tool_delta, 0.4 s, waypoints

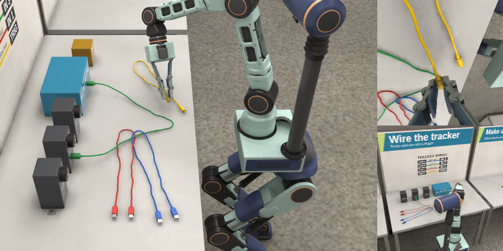R -56 1049 1412, 18 84 -51, 94 0 33, 13. Base. Camera 1988, 1 65 76, 100 -2 0

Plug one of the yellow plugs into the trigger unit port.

R537479413527500542488 B500500500
